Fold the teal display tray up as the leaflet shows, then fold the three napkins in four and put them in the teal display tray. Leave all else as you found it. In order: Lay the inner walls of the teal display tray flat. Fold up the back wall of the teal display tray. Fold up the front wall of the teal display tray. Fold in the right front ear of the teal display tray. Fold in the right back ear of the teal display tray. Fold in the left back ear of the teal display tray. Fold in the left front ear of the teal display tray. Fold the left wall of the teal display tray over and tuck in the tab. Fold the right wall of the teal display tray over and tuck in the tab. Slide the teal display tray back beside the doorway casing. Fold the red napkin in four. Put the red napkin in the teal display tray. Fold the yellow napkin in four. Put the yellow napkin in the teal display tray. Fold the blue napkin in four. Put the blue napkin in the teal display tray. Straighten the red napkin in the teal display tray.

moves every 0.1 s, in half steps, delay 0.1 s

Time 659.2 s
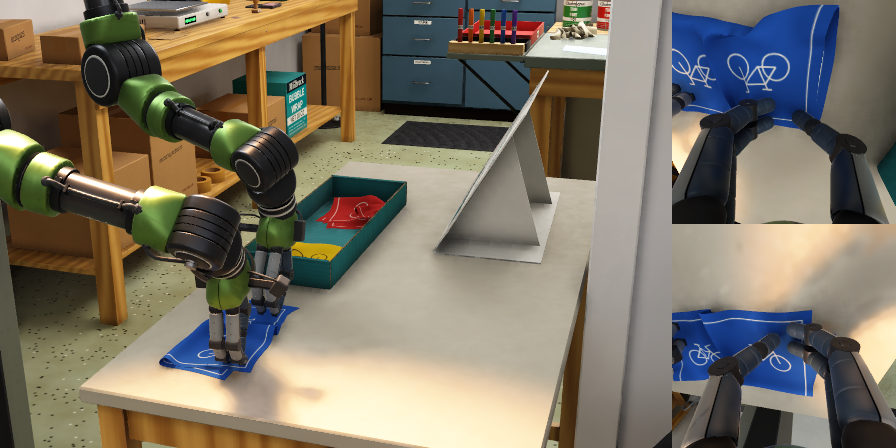C520 R460654547503599514478514404007t500487646i512512646m488511646e376573542 L472653585491597476531526591018t500518645i512482646m488482646e409572637

R485500486500516498500m500503501 L507500503
R485500486498516500500m500504501 L507502503t500504501
R488500490498514500500
R491500494 Lt500505501
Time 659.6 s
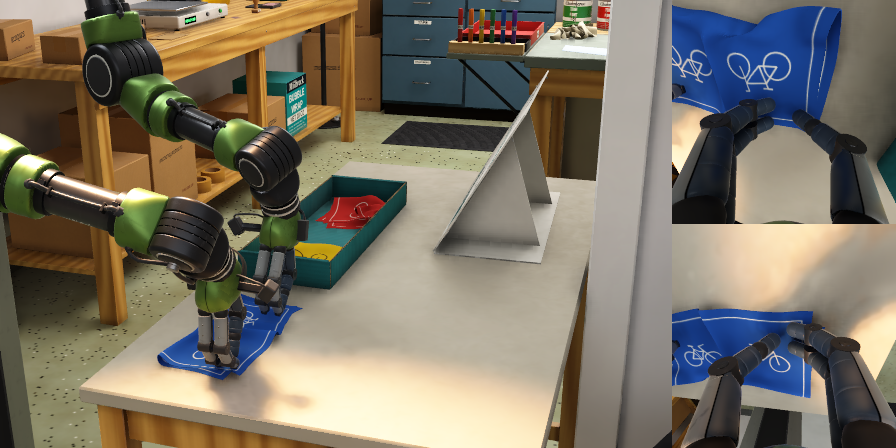C520 R458654545504599513470514406007t500487646i512512646m488511646e373573543 L473653585491597476531526591019t500518645i512482646m488482646e409572637

R495500497500504500500 L500502502
R498500498500502500500i500502501
Lt500506502
hold
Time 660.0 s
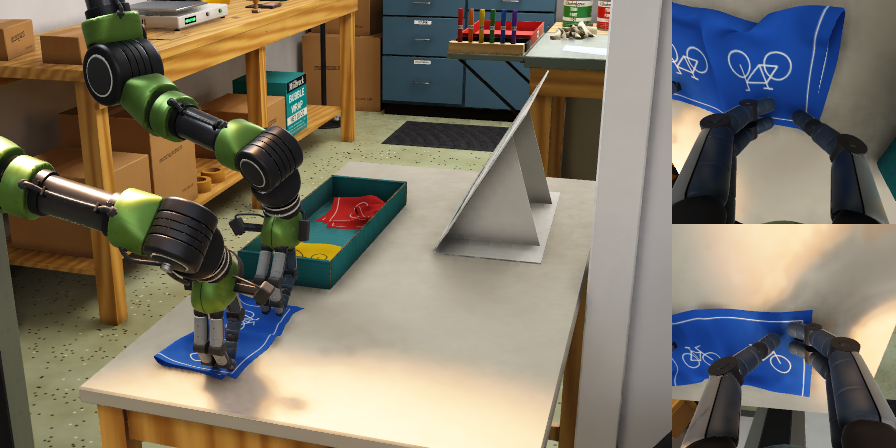C520 R458654544504599513467514407007t500487646i512512646m488512646e371574543 L474653585491597476531526591019t500518645i512482646m488482646e410572637

hold
Lt500506502
hold
Lt500507502
R498494502 L500496502
R498484502 L498484502
R498472502m500503501 L498472502
R498460502i500499500m500499500 L496462501t500501500
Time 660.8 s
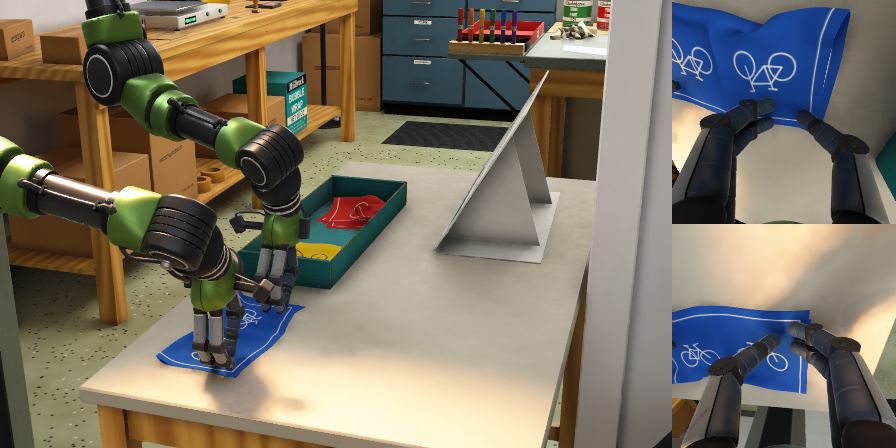C520 R458652544504599513467514407009t500487646i512513647m488514647e370574543 L474651585491597476531526592025t500524647i512482646m488482646e409572637

R498462502 L496464501t500496499
Rm500497500 Lt500495498
R498490500 L498490500t500496499
Rm500499500
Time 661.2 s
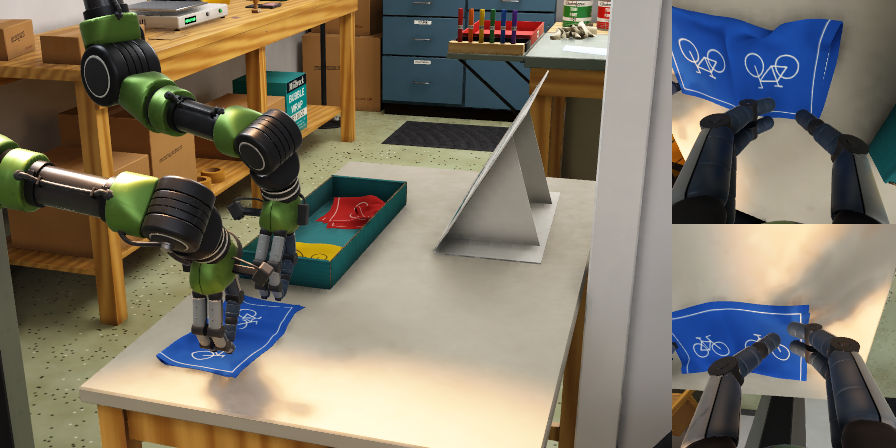C520 R458647544505599513467514407008t500487646i512512647m488512647e369574544 L473647585491597476531526591021t500520645i512482646m488482646e408573638

Rm500500499
hold
R498496498t500492500i500507500m500508500 L494498499502500498500t500505500i500494500m500494500
R497494494502500500500t500490500i500509500m500509500 L484498493504500497500
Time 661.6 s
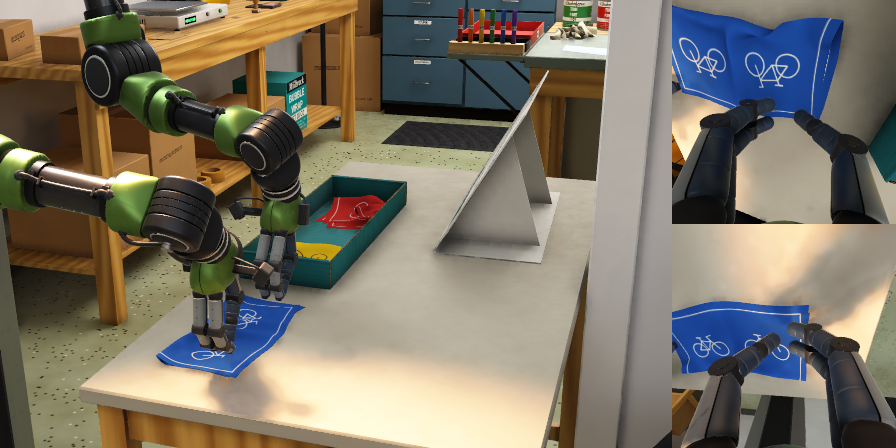C520 R458647544504599513467514407010t500486646i512513647m488513647e369574544 L474647585491597476531526592022t500520646i512481646m488481646e408572638

R499488484t500492500 L468498481509502496500t500505500
R499484474504500497500 L450496471515502495500
R500478465506502497500 L436496461519502492500
R499476462506502497500 L427496456521502492500
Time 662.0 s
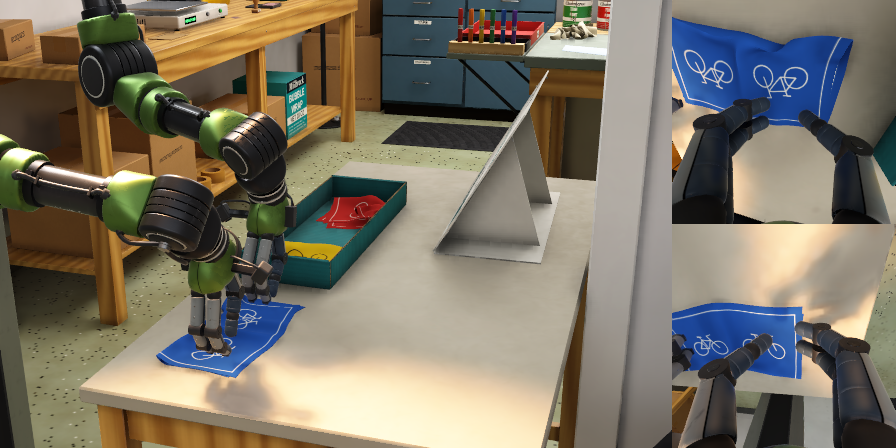C520 R458646541505599515467515407025t500478646i512521647m488520647e369574543 L468647582493598482532519593031t500525646i512476646m488476646e407573637

R499476460506502499500 L427498454521502492500
R499478462506500499500 L431504454519502492500
R498482468 L441508458515500495500
R498486476504500497500 L455510467511500496500
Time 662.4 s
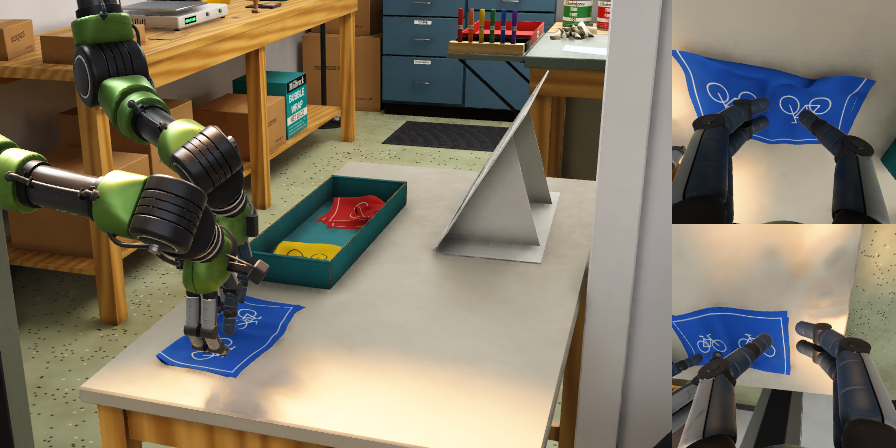C520 R458642534506598518467520408026t500478646i512521647m488521647e370574542 L456647574498600494534506594032t500525646i512476646m488476646e405572633

R497490486 L470508479508500499500
hold
hold
R498498502
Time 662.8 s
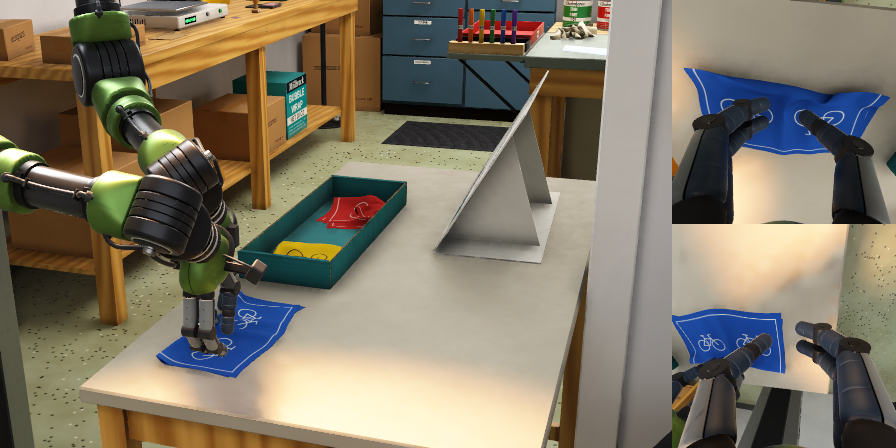C520 R458640532507598520467521408026t500478646i512521647m488521647e371573541 L451648570500600499534501594032t500525646i512476646m488476646e406571628

hold
hold
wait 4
L500502502
L501506504
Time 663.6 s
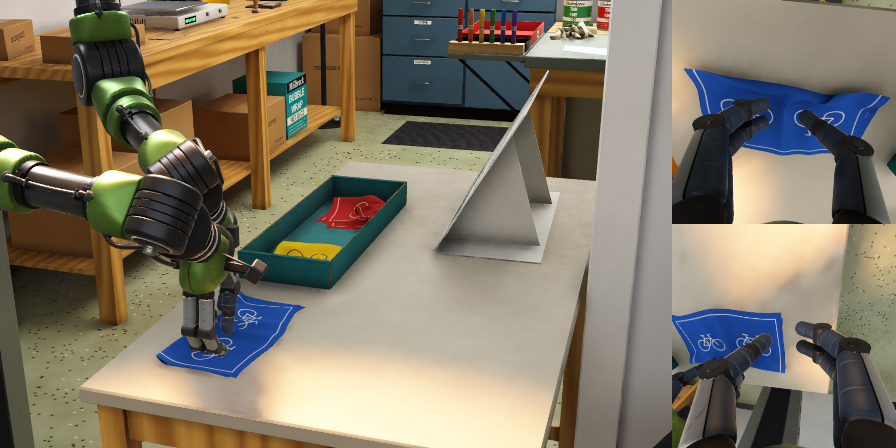C520 R458640532507598520467521408026t500478646i512521647m488521647e371573541 L451648570499600499534501594032t500525646i512476646m488476646e406571628

L503514504
L505520505500502500500
L505526505
L507526505
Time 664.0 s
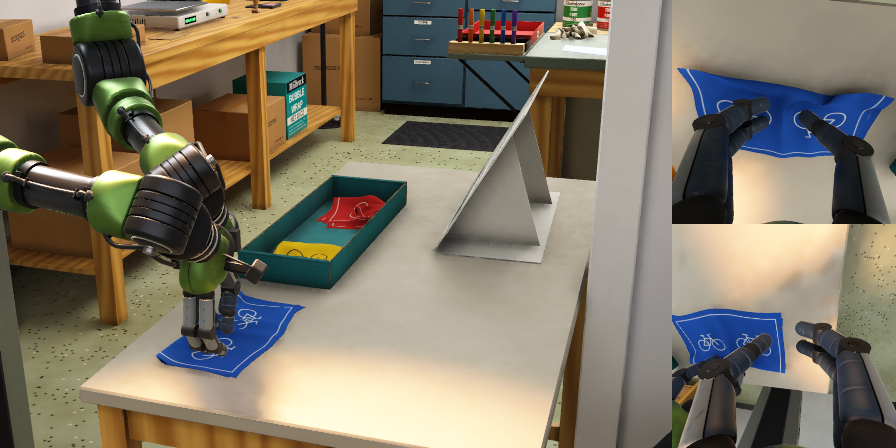C520 R458640532507598520467521408026t500478646i512521647m488521647e371573541 L452650570499600499534501594032t500525646i512476646m488476646e406571627

L505522505498502500500
L505516503
hold
hold
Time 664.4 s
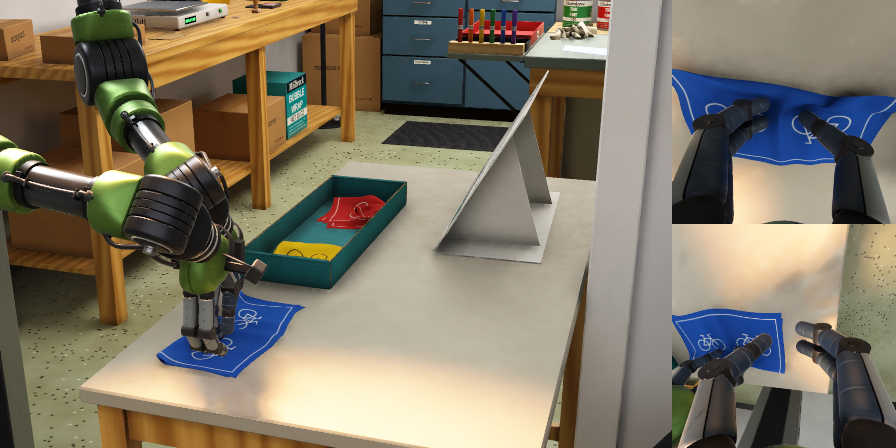C520 R458640532507598520467521408026t500478646i512521647m488521647e371573541 L453654571499600499535502593031t500524645i512476646m488476646e407570626

hold
hold
Lt500496500i500505500m500504500
hold
Lm500504500
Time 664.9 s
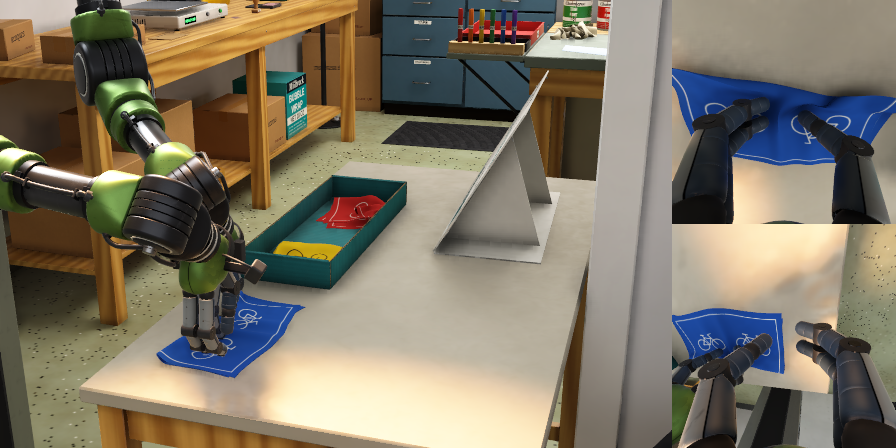C520 R458640532507598520467521408026t500478646i512521647m488521647e371573541 L453654571499600499535501593028t500523645i512478646m488477646e407570626

Lt500497501i500504500m500504500
Lt500501500i500501500m500501500
Lt500497499i500503499m500503499
Lt500493498i500506498m500505498
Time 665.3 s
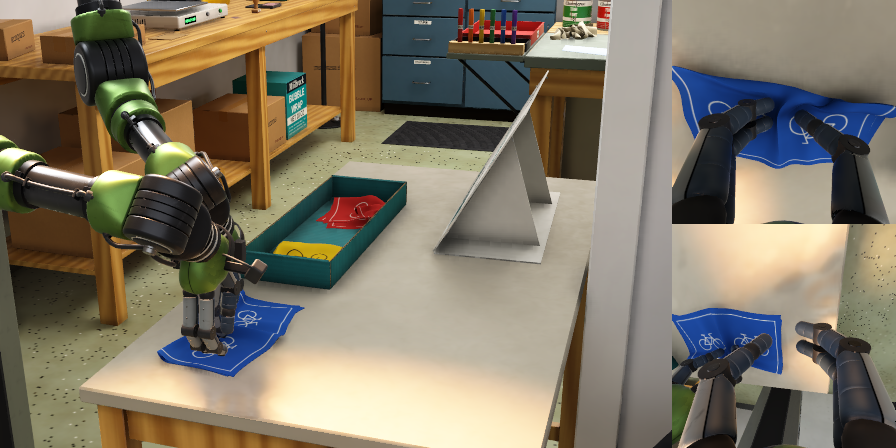C520 R458640532507598520467521408026t500478646i512521647m488521647e371573541 L453654571499600499536502593022t500521645i512481646m488481646e407570626

Lm500505499
hold
Lm500502500
Lt500497500i500503500m500502500
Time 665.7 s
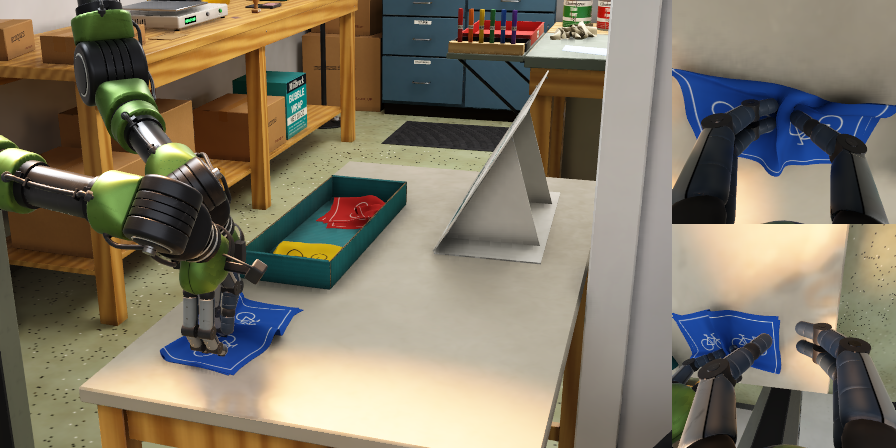C520 R458640532507598520467521408026t500478646i512521647m488521647e371573541 L453655571499600498536502593012t500515643i512485645m488485645e407570626

hold
Lm500502500
Li500503500m500502500
Lt500499500i500502500
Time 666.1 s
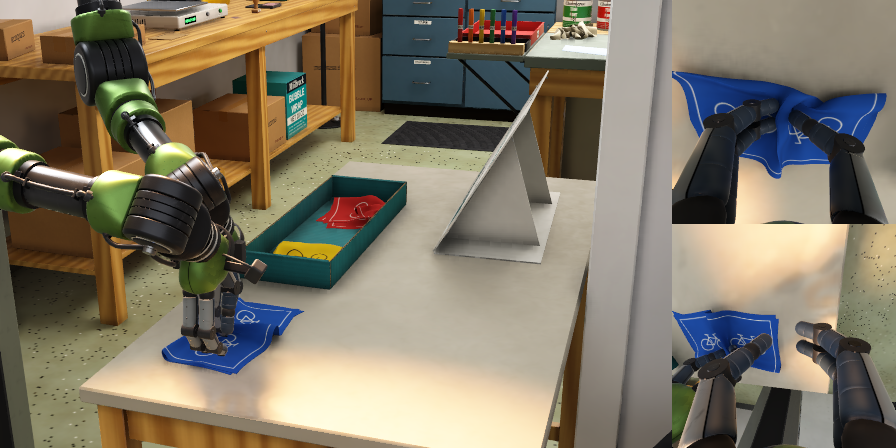C520 R458640532507598520467521408026t500478646i512521647m488521647e371573541 L453655571499600498536502593009t500514644i512487646m488487645e407570626

Lt500498500i500503500m500502500
L498504500t500497499i500503499m500503499
L498506500t500496499i500504499
Lm500503499
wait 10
L497504505t500495499i500505499m500505499
Lt500494498
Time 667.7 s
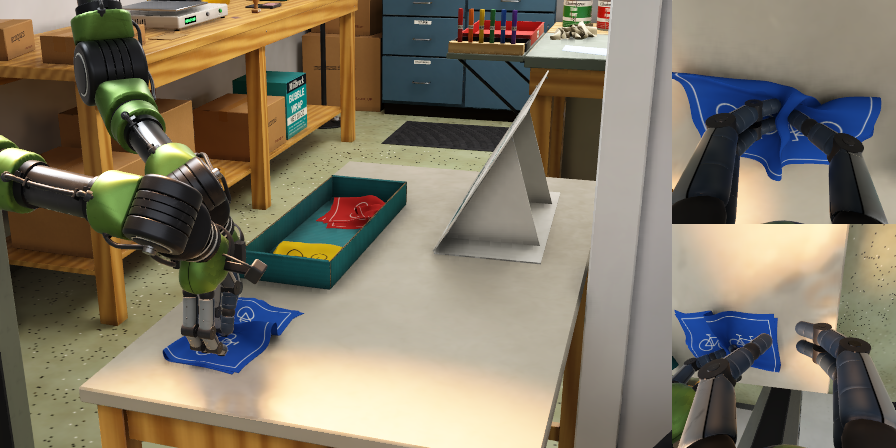C520 R458640532507598520467521408026t500478646i512521647m488521647e371573541 L453655571499600498536502593008t500513643i512488645m488487645e407570626

L497502505
Lt500494498i500505498m500505499
L498500502
Li500506498
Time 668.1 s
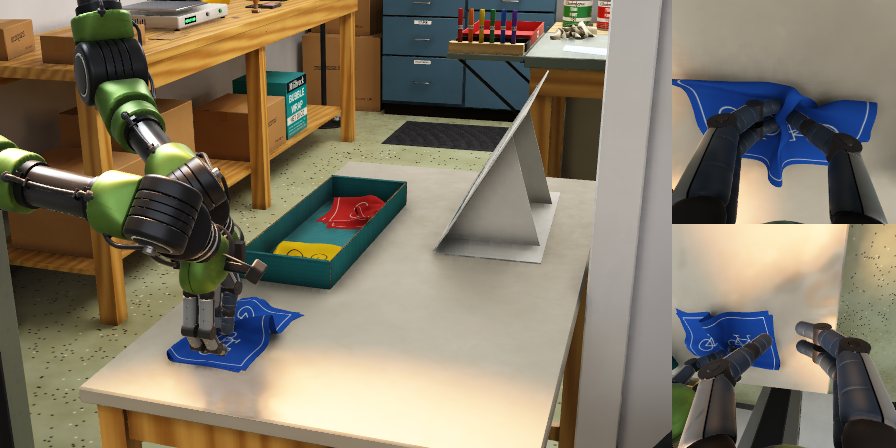C520 R458640532507598520467521408026t500478646i512521647m488521647e371573541 L453655571499600498536502593004t500511643i512489645m488489645e407570626

L498500502
hold
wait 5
R502498512t500496500i500504500m500504500 L498500502496500499500
R506496519502502500500 L499498504489500498500
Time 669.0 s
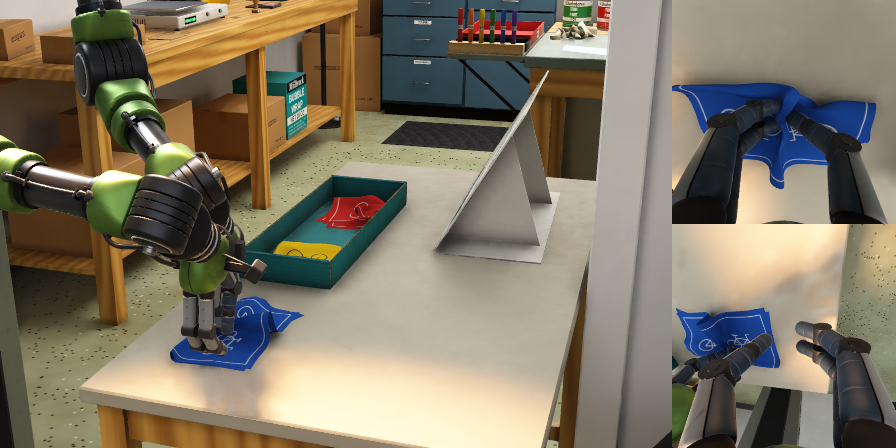C520 R458640532507598520467521408026t500478646i512521647m488521647e371573541 L453655571499600498536502593003t500511643i512489645m488490645e407570627

R507494525 L499496504485500497500t500494498
R507492527504502499500 L497496505483500497500m500503499
R511494539 L497496505481498497500
R515494550506500497500 L499496504477498498500t500496499i500505499m500503499
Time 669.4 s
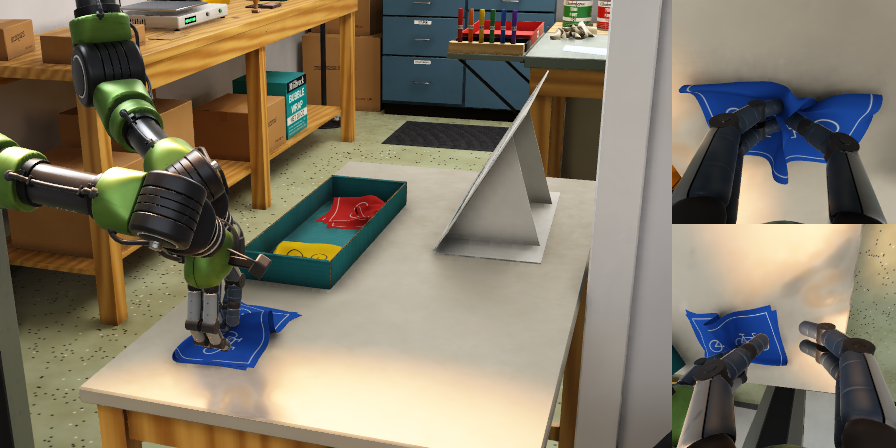C520 R459639536508597521466522409033t500474646i512525647m488525647e371573541 L453654571500599490536509593000t500508642i512491645m488492645e405572631

R519496560 L501496504477498498500
R520496563506500497500 L499498504475498498500m500504499
R520496565506500497500 L499500504475498498500t500495498i500505498
R520498563506500497500 L499498504477498498500
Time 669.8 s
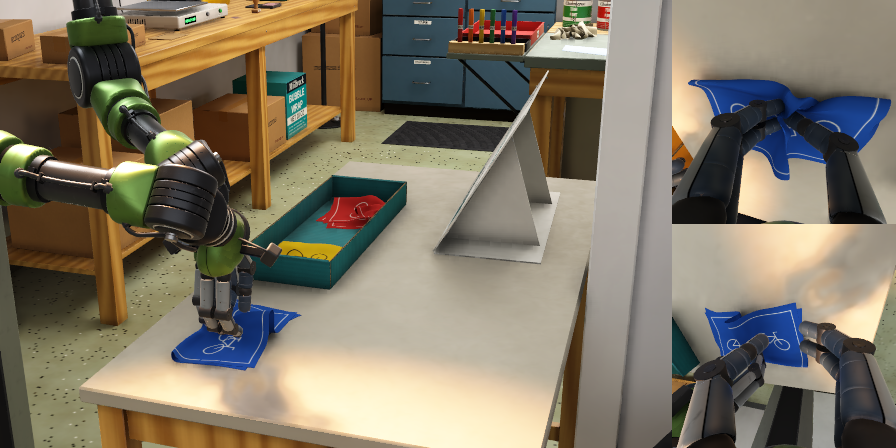C520 R463639546509597523466525409034t500474646i512525647m488525647e371574542 L453654571502597476535521591000t500508643i512492645m488492645e401573638

R516502556 L499498504484498499500
R513504548 Lm500505498
R510506543502500500500
R510508541
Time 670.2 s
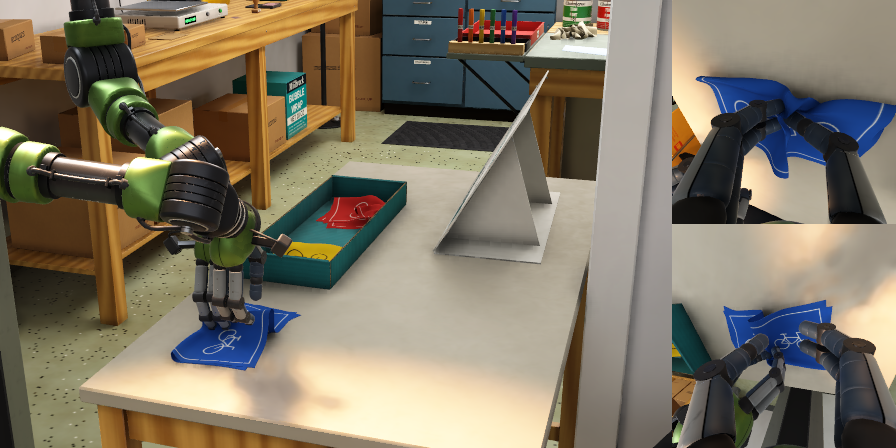C520 R465639555509596525467527410034t500474646i512525647m488525647e371573544 L453654572502595468534529589000t500508643i512492645m488492645e399574643

R511508539
R511508537
R507504527
hold
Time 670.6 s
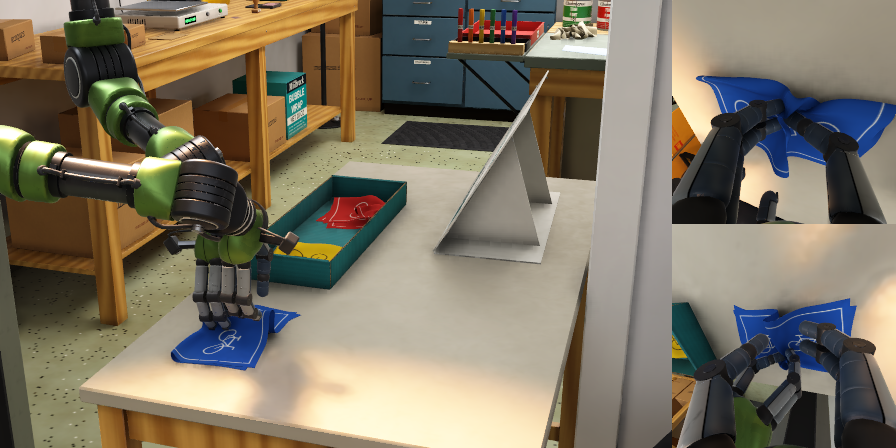C520 R467641562509596526467527410034t500474646i512525647m488525647e373573545 L453654571503595468534529589000t500508643i512492645m488492645e399574643

hold
hold
hold
R501508506
R503516514498498500500
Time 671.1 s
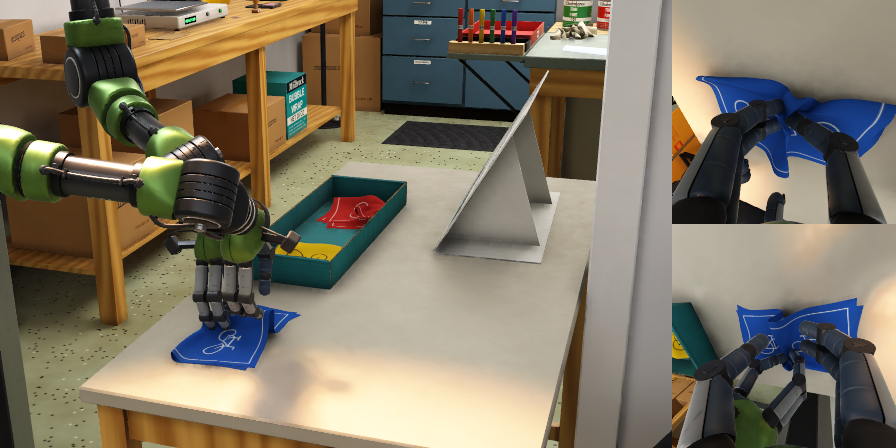C520 R468641563509596526467528410034t500474646i512525647m488525647e373573545 L453654571503595468534529589000t500508643i512492645m488492645e399574643

R504522520
R504524520496498501500
R501528516
R500530510
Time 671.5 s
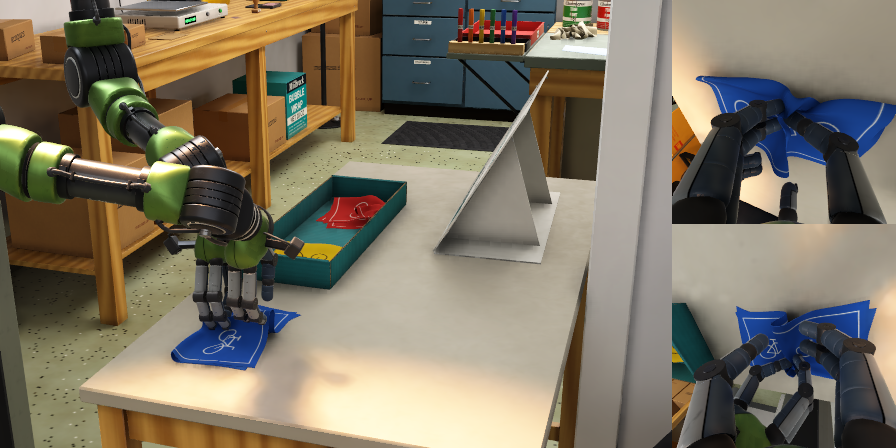C520 R469646566509597524468526409034t500474646i512525647m488525647e375573545 L453654571503595468534529589000t500508643i512492645m488492645e399574643

R499532504
R498532502
R495526497
R493516493
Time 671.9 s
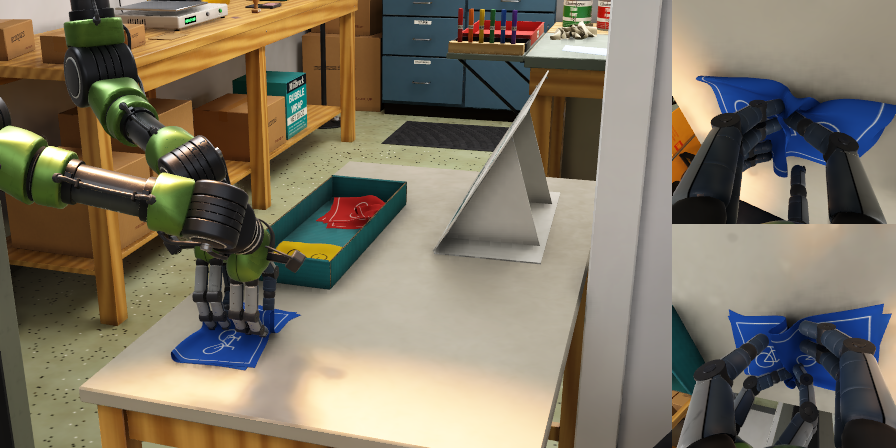C520 R469651566509597524468526409034t500474646i512525647m488525647e377572545 L453654571503595468534529589000t500508643i512492645m488492645e399574643

R492506491
hold
hold
hold
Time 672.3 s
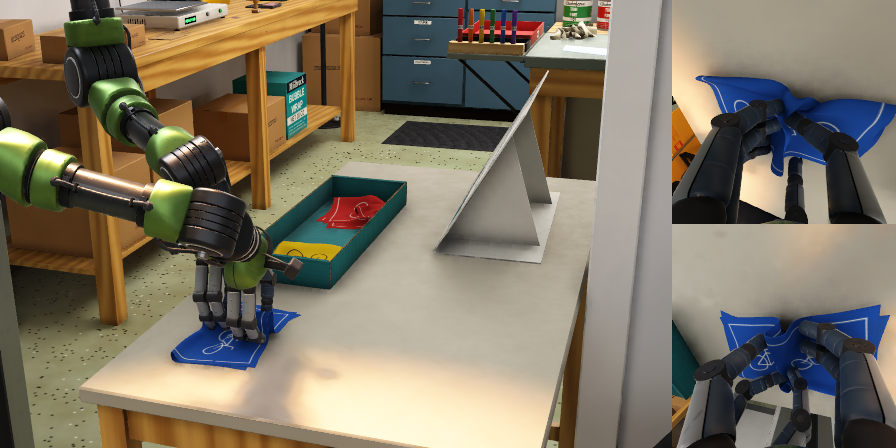C520 R468652565509597524468526409034t500474646i512525647m488525647e377573545 L453654571503595468534529589000t500508643i512492645m488492645e399574643

Rt500505500i500495500m500496500
Rt500506500i500494500m500495500
Ri500494500m500495500
Rt500506500i500494500m500495500
Rt500506500i500494500m500495500
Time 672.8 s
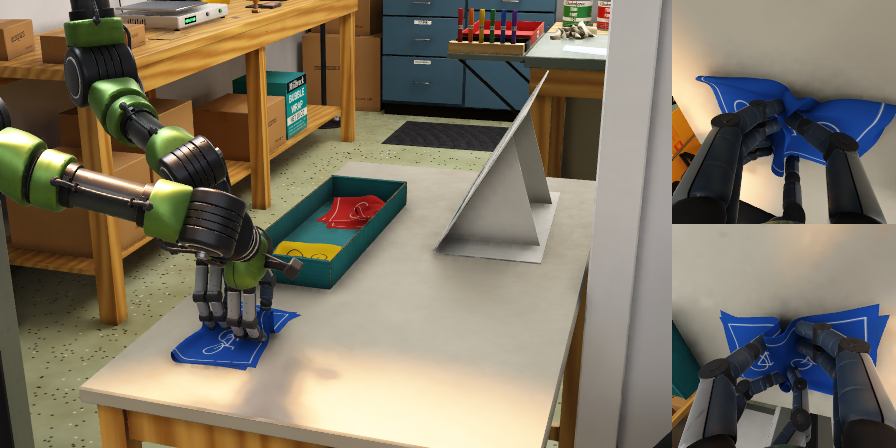C520 R468652565509597524468526409023t500480646i512519647m488520647e377573545 L453654571503595468534529589000t500508643i512492645m488492645e399574643

Rt500506500i500494500m500495500
Rt500506500i500494500m500495500
Rt500506500i500494500m500495500
Rt500506500i500494500m500495500
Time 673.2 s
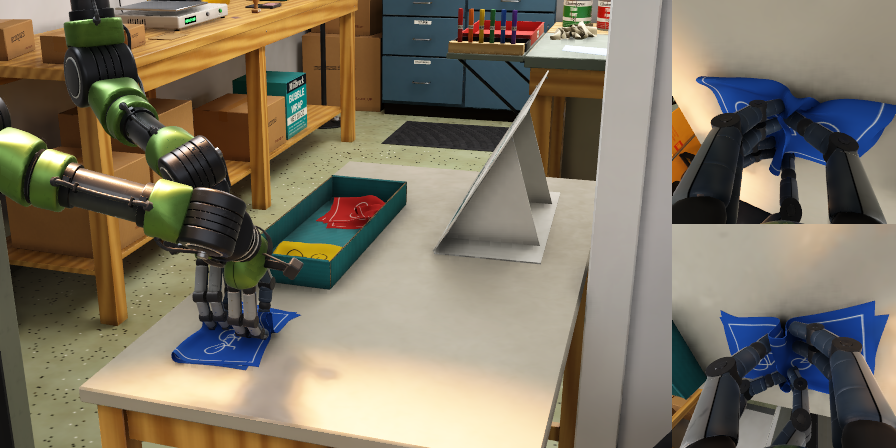C520 R468652565509597524468526409010t500487646i512513647m488515647e377573545 L453654571503595468534529589000t500508643i512492645m488492645e399574643

Rt500506500i500494500m500495500
Rt500506500i500493500m500495500
Rt500506500i500493499m500495500
Rt500506500i500493499m500494500
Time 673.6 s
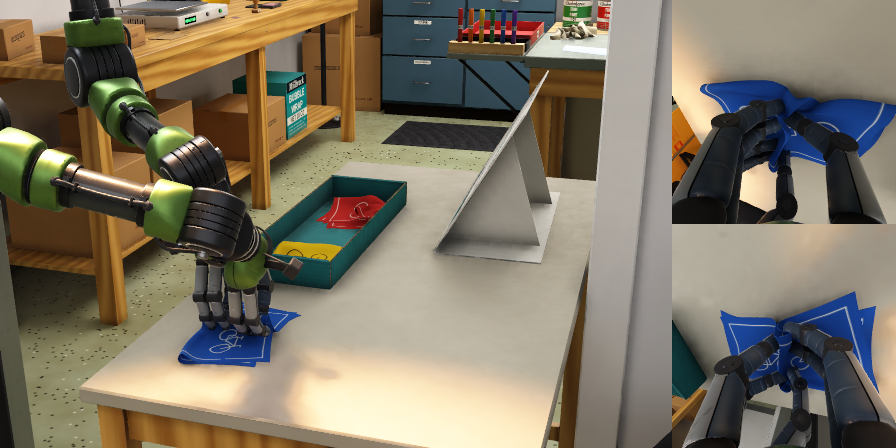C520 R468652565509597524468526409000t500493646i512507648m488510647e377573545 L453654571503595468534529589000t500508643i512492645m488492645e399574643

Rt500504499m500493500
Rt500503498m500492499
Rt500506498m500495498
Rt500510496i500492497m500494497
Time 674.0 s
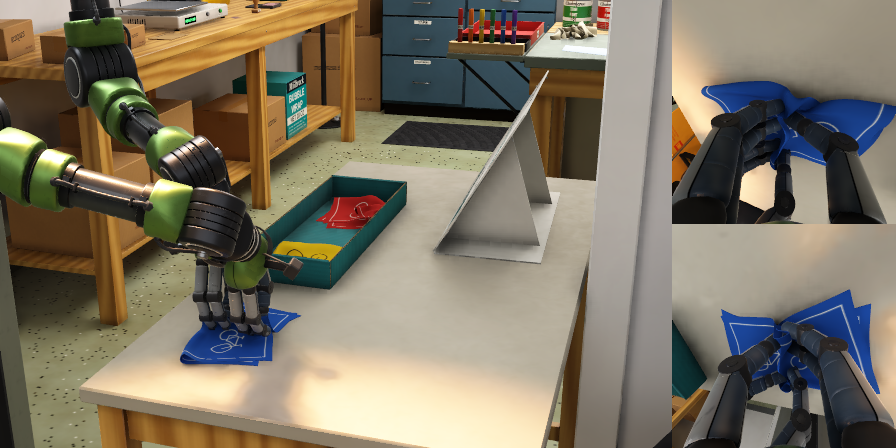C520 R468652565509597524468526409000t500493647i512505649m488507648e377573545 L453654571503595468534529589000t500508643i512492645m488492645e399574643

Rt500514494i500490495m500492495
hold
Rm500491496
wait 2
R500490500498500500500 L498488502498500500500
R500482502 L498478502496498501500
R500474502496500503500 L498470502
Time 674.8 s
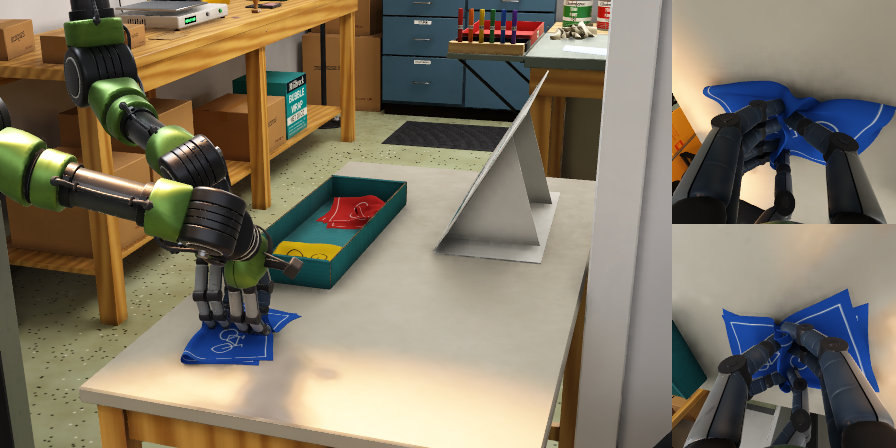C520 R468651565509597524468525409000t500494647i512505648m488508648e377573545 L453653571502594467534530589000t500508643i512492645m488492645e399574643

R500472502494502503500 L497468505494498503500
R500466500492502503500 L498462502492498503500
R500460500490500502500 L498456502491498504500
R498454502490500502500 L498452500492498503500
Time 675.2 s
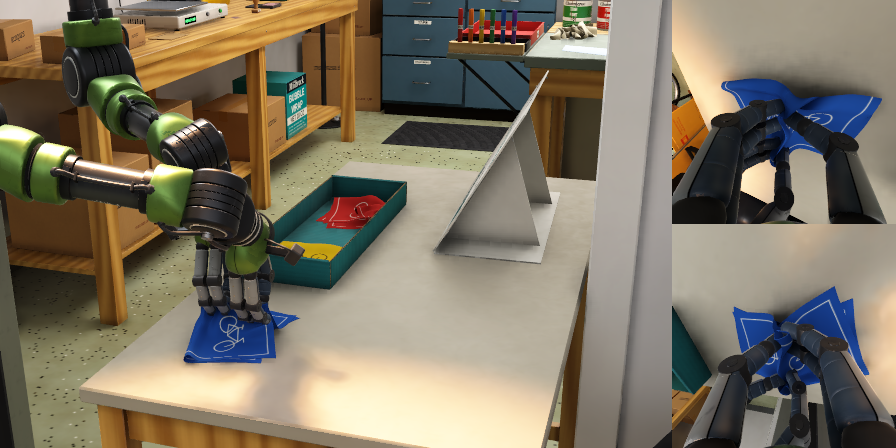C520 R468646565507598520467521408000t500494647i512505648m488508648e375573546 L453646572501593463532534588000t500508643i512492645m488492645e397575646

R499452504491498504500 L496452501492500503500
R498452502491500504500 L496452501491500504500
R500452500491498504500 L498452500489500504500
R500454500491500504500 L500452502491500504500
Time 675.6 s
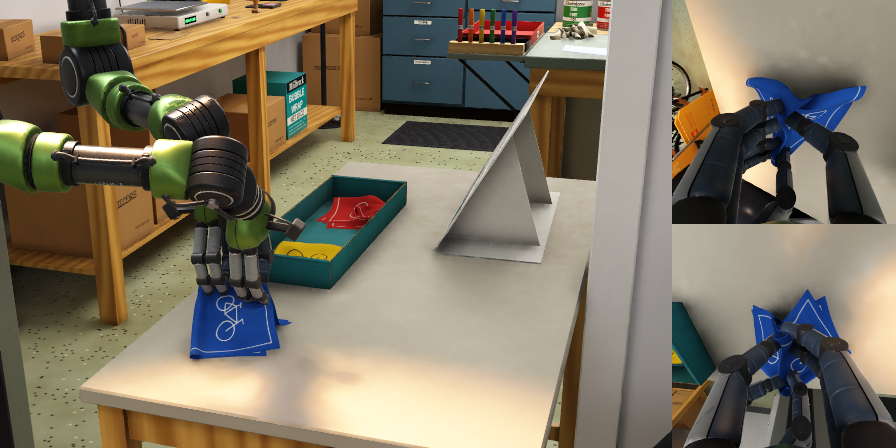C520 R468638565505599514467515407000t500494647i512505648m488508648e374573546 L453638572500591458531540586000t500508643i512492645m488492645e395575648

R498456502491498504500 L498454502491500504500
R499456504491500504500 L498454502492500501500
R497456505492500503500 L497454505492498503500
R497456507492500503500 L497454505492498503500
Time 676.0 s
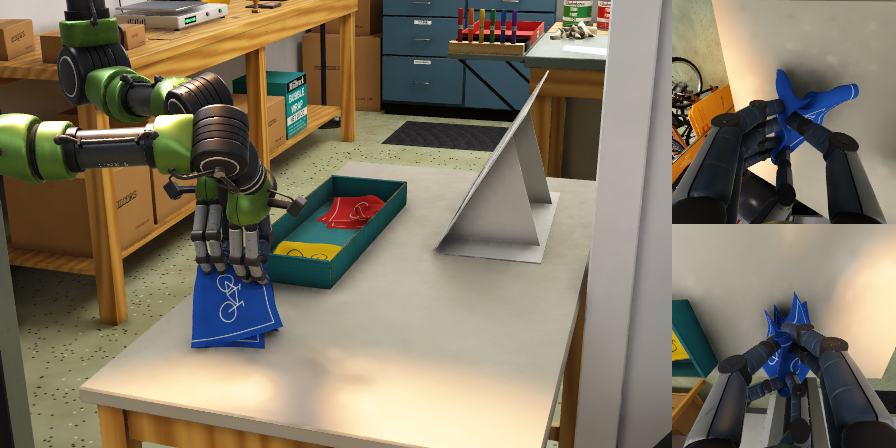C520 R468630565503600509467509406000t500494647i512505648m488508648e374573547 L453630572498589454530545584000t500508643i512492645m488492645e394575650

R495456507 L495456505492500503500
R495456507494500501500 L494456503492500501500
R493456505494500501500 L494454503494500501500
R493456505492500503500 L494454503494500501500
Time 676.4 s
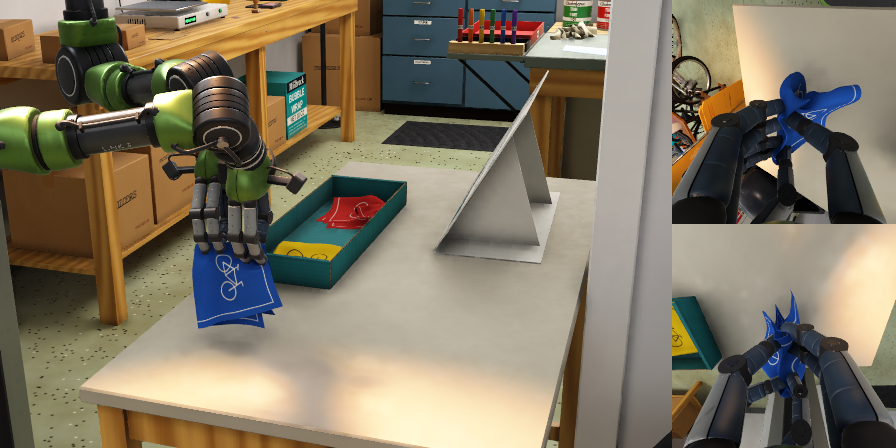C520 R468624566502600506467506406000t500494647i512505648m488508648e374573547 L452623572497587450529548583000t500508643i512492645m488492645e393575651

R493456505492500503500 L492454503494500503500
R495456505492500503500 L492456503492500503500
R494458503 L494458503
R496470503496500501500 L496470503496500501500
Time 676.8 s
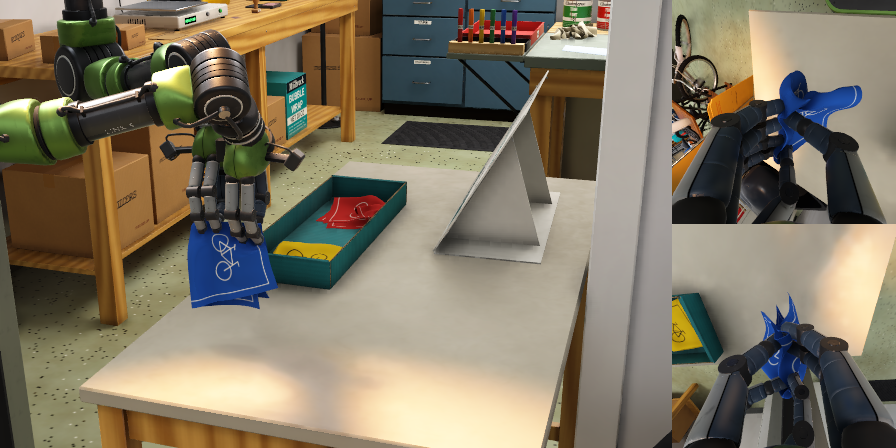C520 R466615567500600501467501406000t500494647i512505648m488508648e375573548 L452615573496585447528552581000t500508643i512492645m488492645e393575652

hold
hold
hold
hold
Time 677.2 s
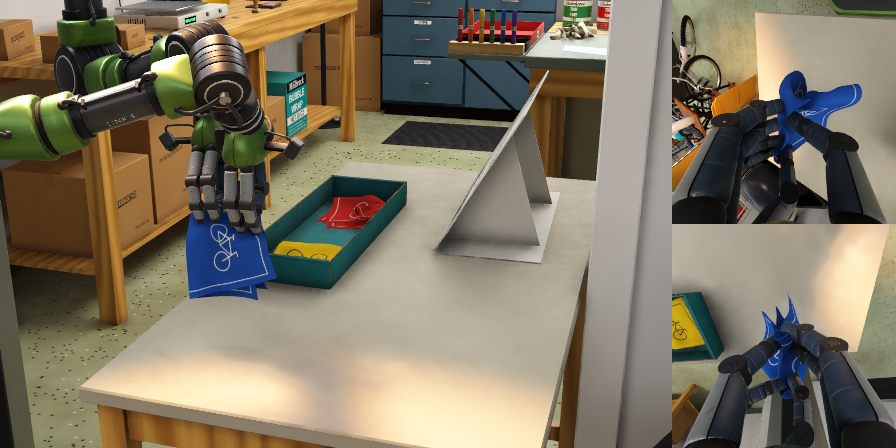C520 R466613567500600500467500406000t500494647i512505648m488508648e375573548 L451613573496584446528553580000t500508643i512492645m488492645e393575652

hold
hold
hold
hold
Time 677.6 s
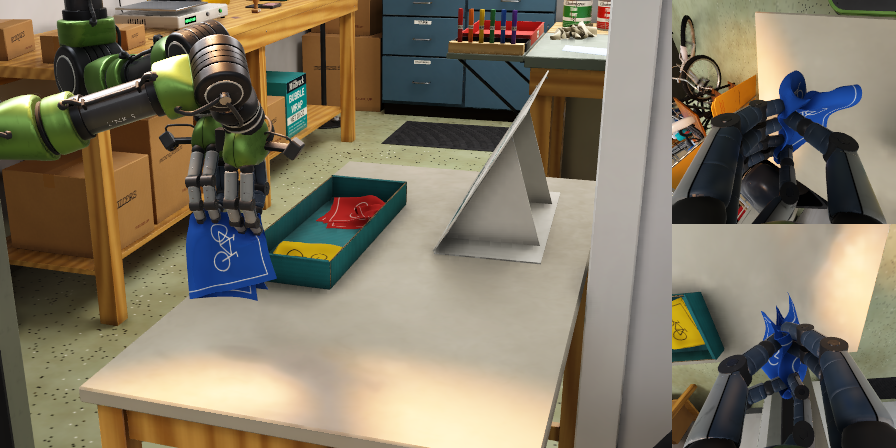C520 R466613567500600500467500406000t500494647i512505648m488508648e375573548 L452613573496584446528553580000t500508643i512492645m488492645e393575652

hold
hold
hold
R499500504494500503500 L499500504492500501500
R499500508487500504500 L498502509486498503500
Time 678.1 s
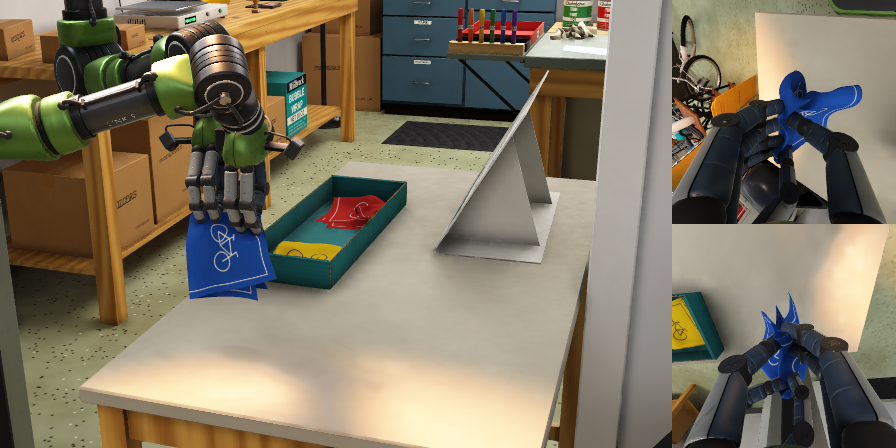C520 R466613567500600500467500406000t500494647i512505648m488508648e375573548 L452613573496584446528553580000t500508643i512492645m488492645e393575652

R500500512483500507500 L498504513482498503500
R500500512481500506500 L499504514480498504500
R500502512481500506500 L501502514480498504500
R500502510483500505500 L498502513480498504500
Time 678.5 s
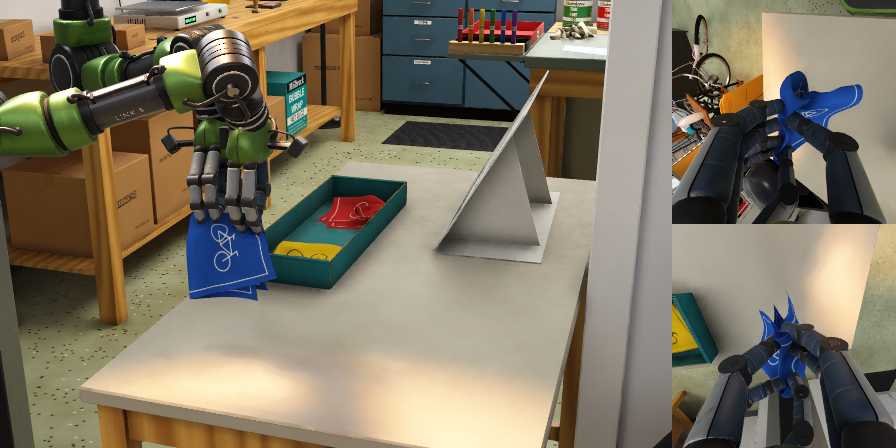C520 R467614568497600492467491406000t500494647i512505648m488508648e378572549 L452613574495579439526560575000t500508643i512492645m488492645e389575655

R499500508489500504500
hold
L498500500
hold
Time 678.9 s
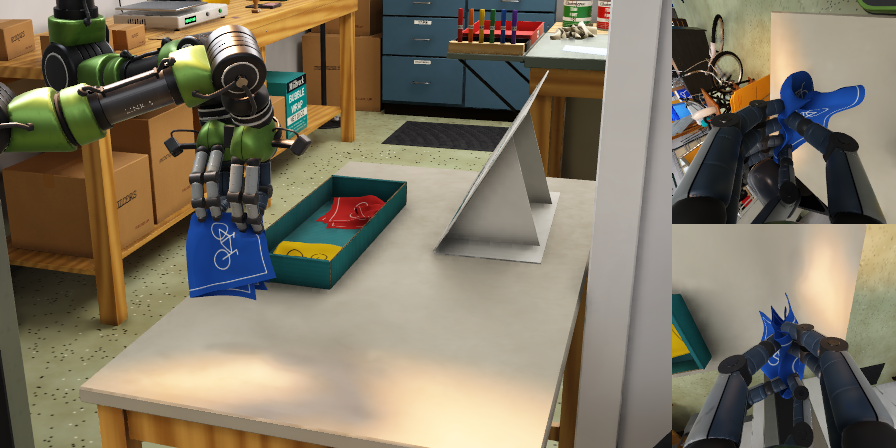C520 R467614570494599484467483407000t500494647i512505648m488508648e380572551 L452614576494573432525567570000t500508643i512492645m488492645e386574657

hold
hold
R498500498
hold
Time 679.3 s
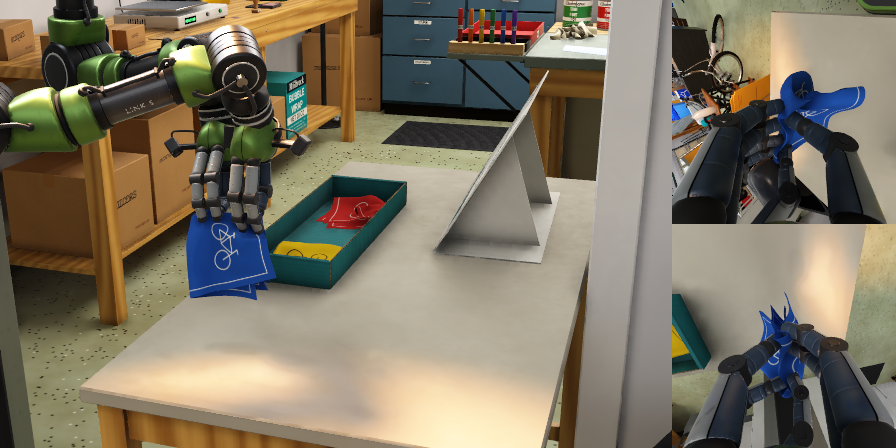C520 R467614570494599484467483407000t500494647i512505648m488508648e380572551 L452614576494573432525567570000t500508643i512492645m488492645e386574657

hold
R498500498
hold
hold
hold
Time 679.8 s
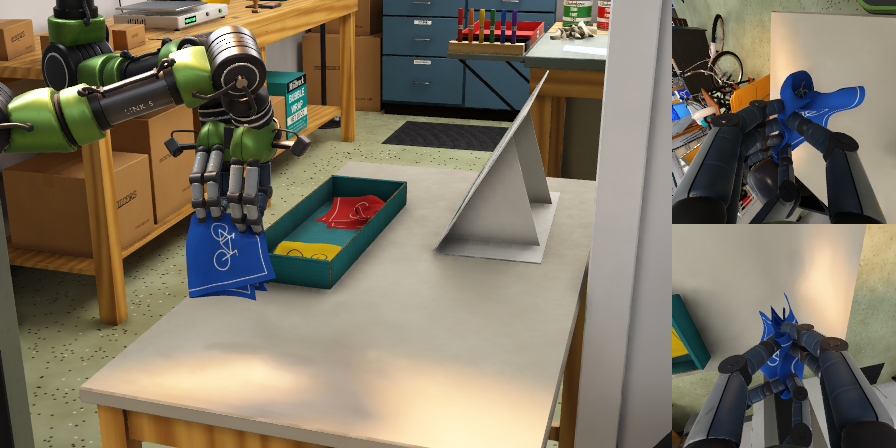C520 R467614569494599484467483407000t500494647i512505648m488508648e380572551 L452614576494573432525567570000t500508643i512492645m488492645e386574657

hold
R498500500
R498510500e502510500 L498508500e500510500
R498526500e502526500 L498524500e500526500
R498544500e502542500 L498544500e500542500
R498556500e500550500 L498558500e498550500
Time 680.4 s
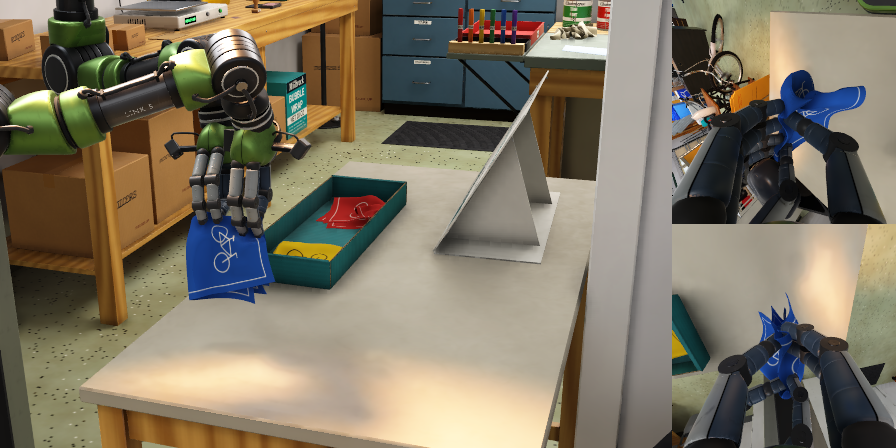C520 R467616569494599484467483407000t500494647i512505648m488508648e380573551 L452615576494573432525567570000t500508643i512492645m488492645e386576657

R498560500e500552500 L498562500e498552502
R498556500e500552500 L498556500e498552500
R498548500e502552500 L498548500e500552500
R498536500e504550501 L498534500e502550500
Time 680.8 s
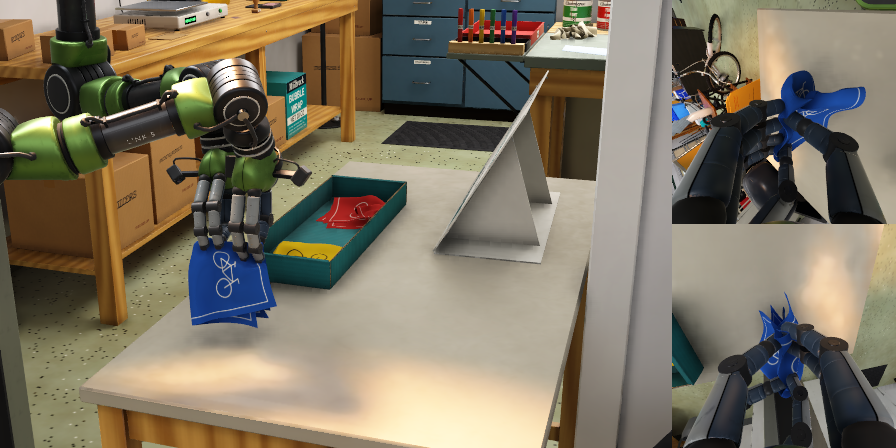C520 R467627569494599484467483407000t500494647i512505648m488508648e380584551 L452627576494573432525567570000t500508643i512492645m488492645e386587657

L498518500
hold
hold
hold
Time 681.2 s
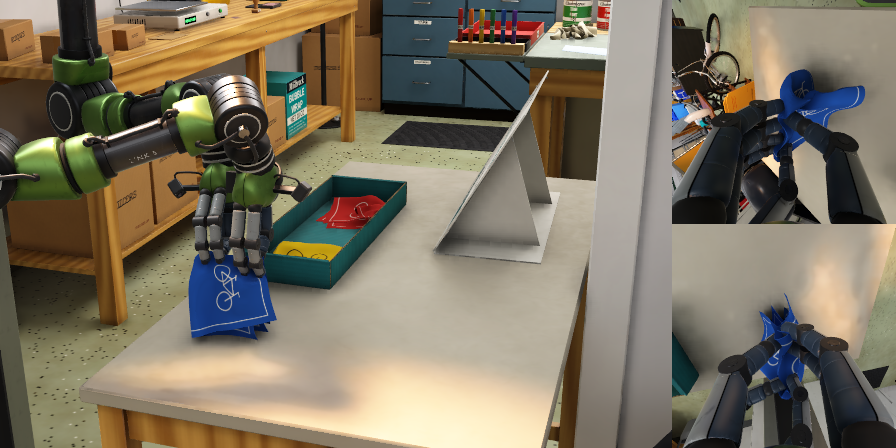C520 R467631569494599484467483407000t500494647i512505648m488508648e380588551 L452630576494573432525567570000t500508643i512492645m488492645e386591657

hold
hold
hold
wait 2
B500506500
